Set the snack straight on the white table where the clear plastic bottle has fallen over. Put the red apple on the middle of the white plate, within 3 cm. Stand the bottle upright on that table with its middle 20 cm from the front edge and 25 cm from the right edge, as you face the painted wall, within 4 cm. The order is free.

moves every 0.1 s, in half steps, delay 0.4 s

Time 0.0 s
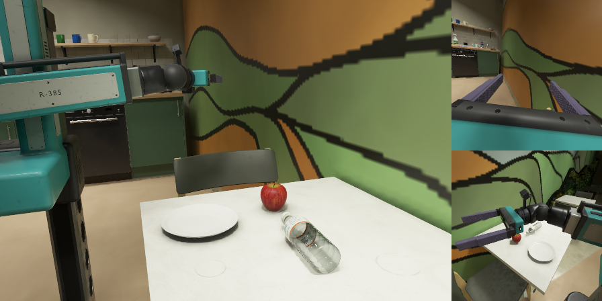C513 R481511560520507598598499480128e445508479

hold
R502502494498500500500
R506508488496500500500
R514520474492500502500
R522532460486500504500
R530542442480500504500
R538552428476502504500
R544560420474502506500
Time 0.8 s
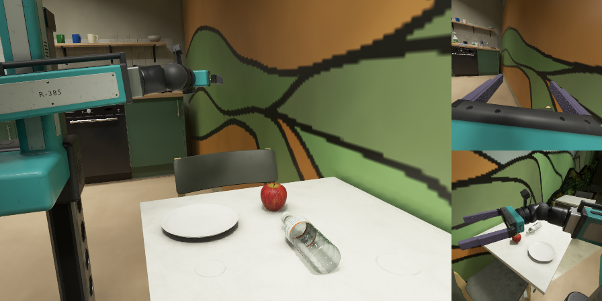C513 R482513557520510597598499480128e446508477

R544562418474502506500
R546562416476502506500
R546560414476502506500
R546560414478502506500
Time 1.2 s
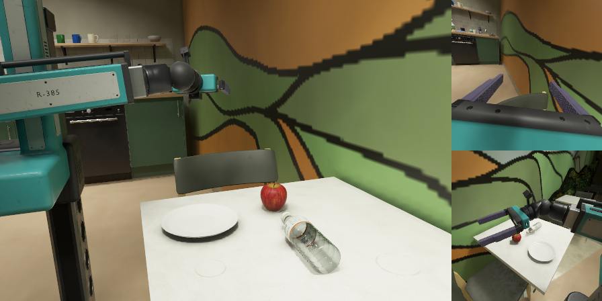C513 R490524543520526594598499479128e453507467

R544560416480502504500
R544560416484500504500
R546558416484500504500
R546556416486502504500
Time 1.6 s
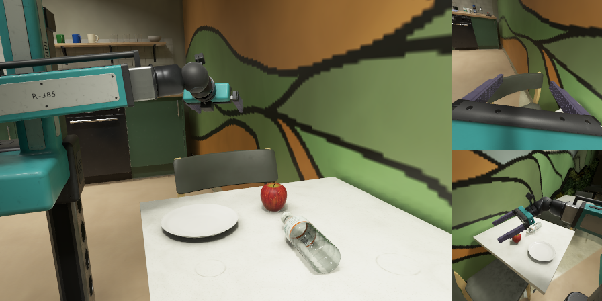C513 R499537525520542588598499478128e462509456

R544556416488502504500
R544558414488502502500
R546556416488502502500
R544556416488502504500
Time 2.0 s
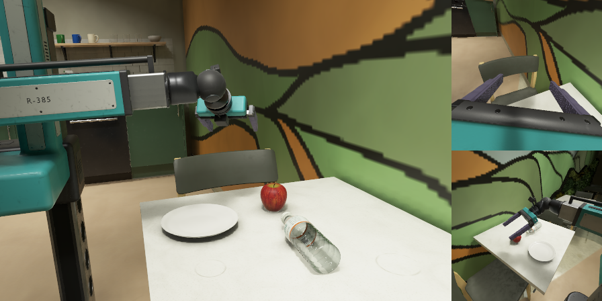C513 R508548509519551584598499478128e469512447

R546556416490502504500
R544554418490502502500
R540550424490502502500
R532542436492502502500
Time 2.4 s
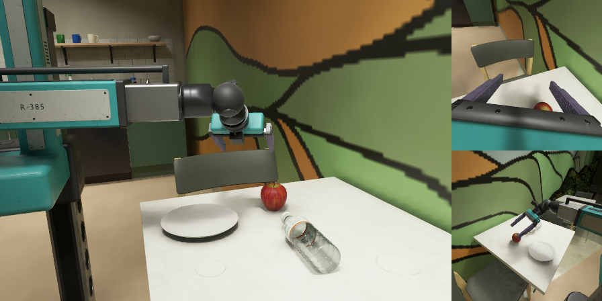C513 R519561489519559579597500477128e481519432

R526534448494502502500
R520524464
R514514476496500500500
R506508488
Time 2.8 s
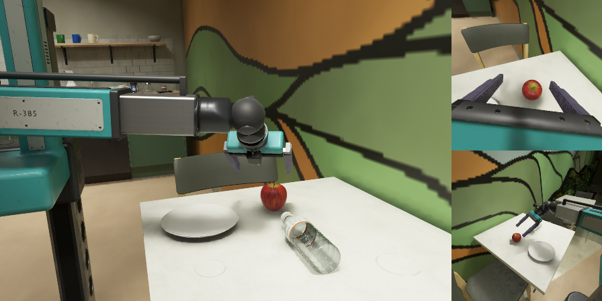C513 R527572473518564575597500476128e490525421

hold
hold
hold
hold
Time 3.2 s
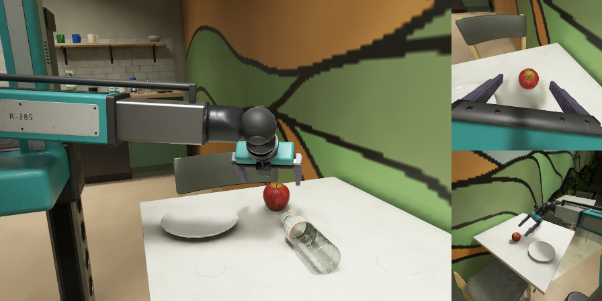C513 R530575468518565574597500476128e493528417

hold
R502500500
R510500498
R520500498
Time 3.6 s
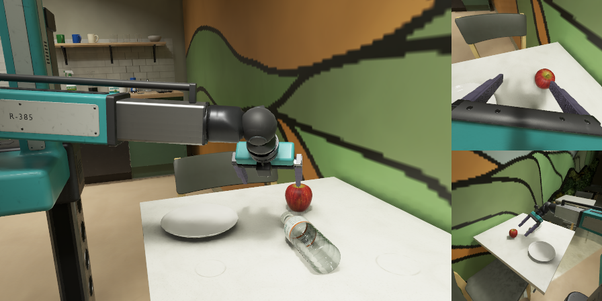C513 R530576468518566573597500476128e493528417

R538500496
R552500494
R558502492502500500500
R552502492
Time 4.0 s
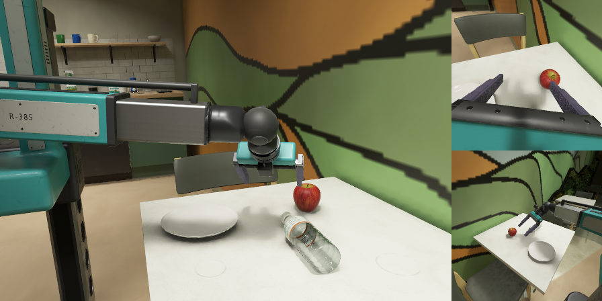C513 R532576467518566573597500476128e495528417

R536500494
R522500496
R510500498
hold
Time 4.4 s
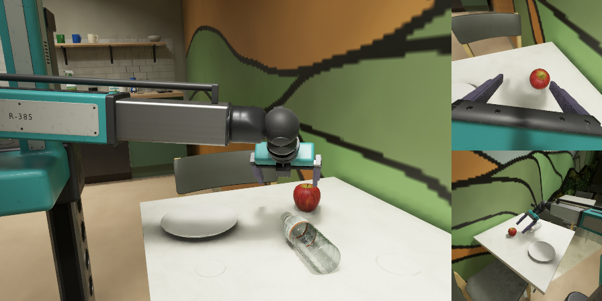C513 R544576466518565574597500476128e506529416

hold
R504504504
R510512510
R518526518
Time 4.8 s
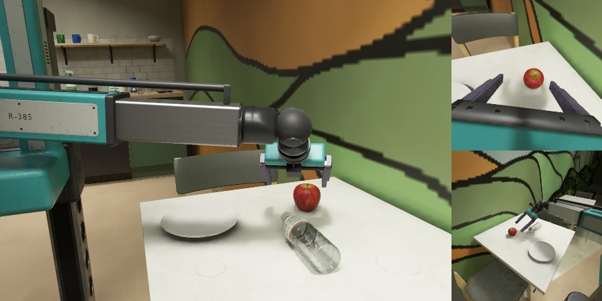C513 R547576466518565574597500476128e509529415

R526536526
R534544534
R536548538
R530546534
R522542532502502500479
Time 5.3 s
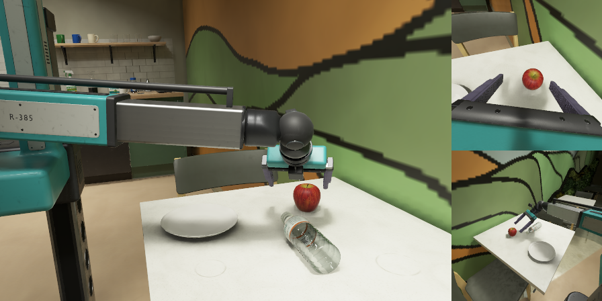C513 R549580469518565574597500476128e513533418

R514532526
R508526520500500498467
R504518514
R502510508
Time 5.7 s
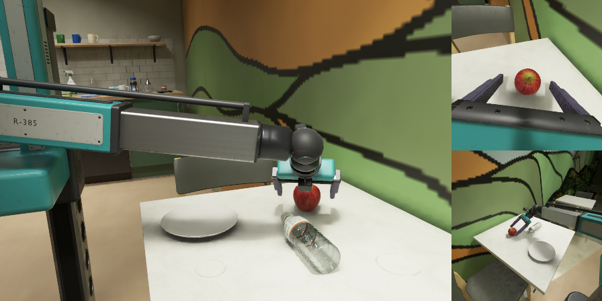C513 R556590476518565574597500476128e519542425

R502504504
hold
R500500500500500500474
hold
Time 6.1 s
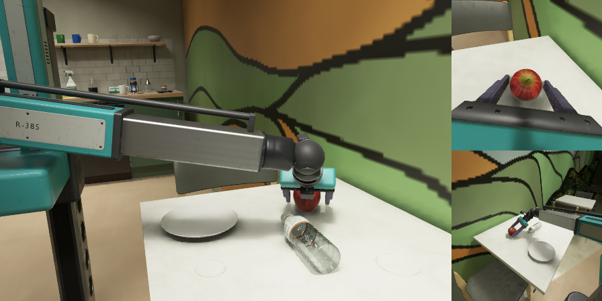C513 R558595480519564574597500476095e520546428

hold
R500500500500500500492
hold
hold
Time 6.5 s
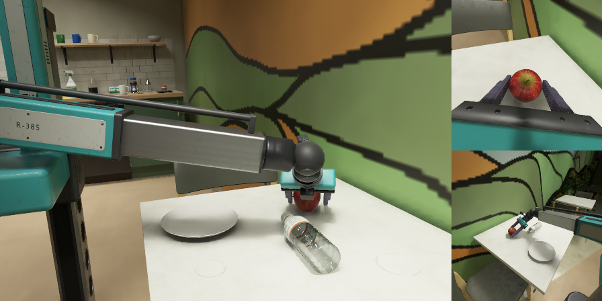C513 R558595481519564574597500476074e520546428

R498492500500500502504
R496484498500498502500
R488470496500496500500
R480462494500494500500
R472464494500494500500
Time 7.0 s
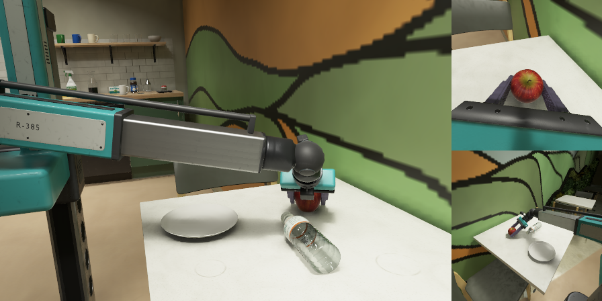C513 R558595481519564574597500476073e520545428

R472472494500496500500
R476480494500496500500
R484488496
hold
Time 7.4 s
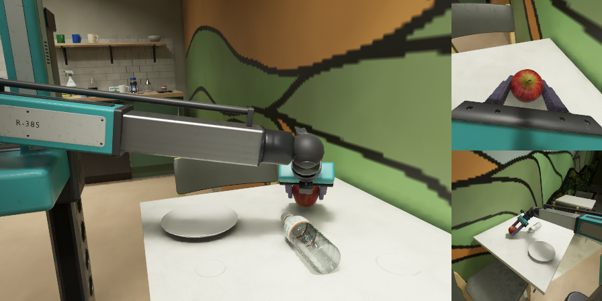C513 R555589480516565575598500479073e518539427

hold
hold
R490496496
R480492494500498500500
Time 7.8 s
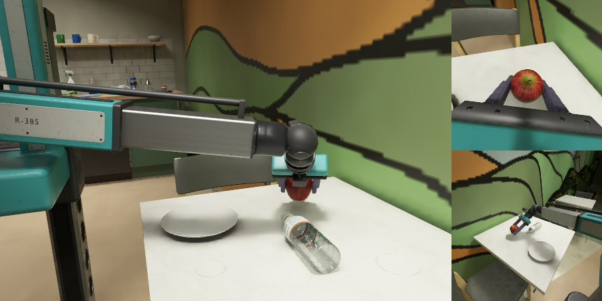C513 R550586479514565575598500481073e516537426

R462488490500494500500
R444484486500492500500
R422480480500492502500
R408478478500490502500
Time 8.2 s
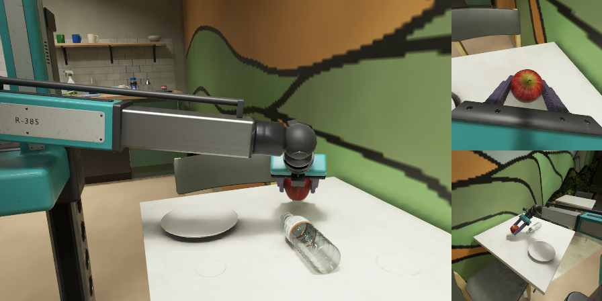C513 R548585478514565575598500481073e514536425

R400480476500488502500
R396482476500488502500
R396488474500488500500
R398494474498488500500
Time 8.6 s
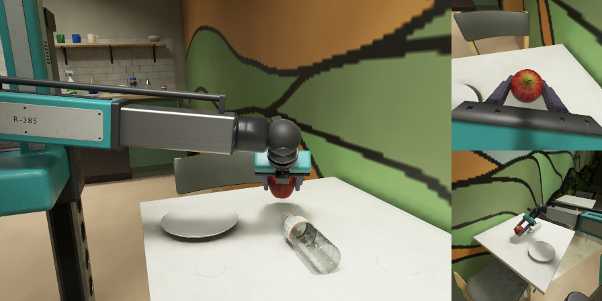C513 R536582475510565575599501486073e506534423

R400504476498488502500
R406514478498490502500
R416522480498492500500
R424524482498492500500
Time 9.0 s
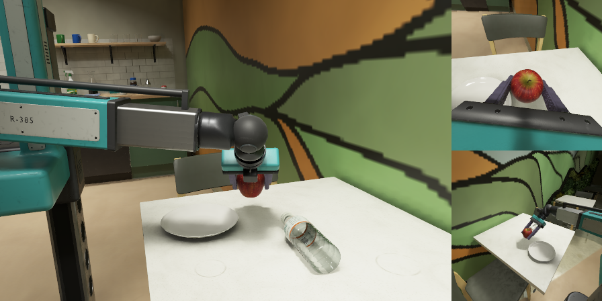C513 R511579469503565576600500495073e484530417

R436526484498492500500
R446528486498494500500
R456530490498494500500
R468530492
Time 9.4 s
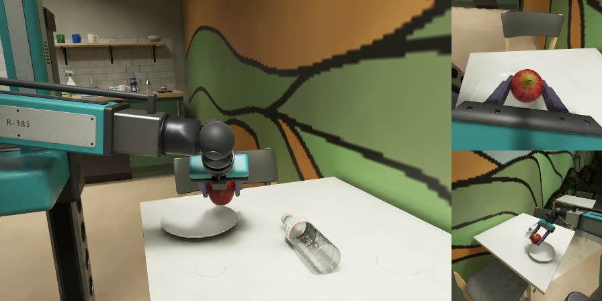C513 R493583464499566575600500501073e469533414

R480528494498496500500
R488524496
R496516498
R498510500
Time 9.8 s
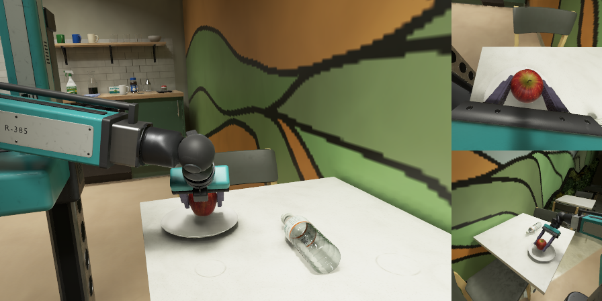C513 R484589462496567574600500505073e463536413

hold
hold
hold
R500500500500500500535
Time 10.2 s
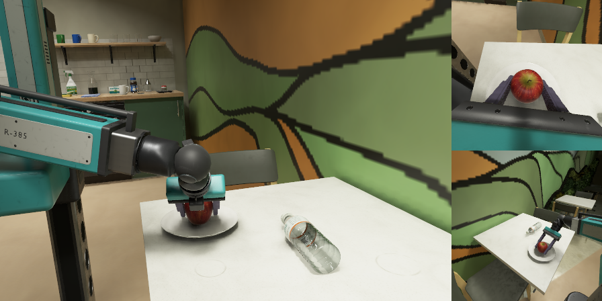C513 R482594462495567574600500506073e461541412

hold
hold
hold
hold
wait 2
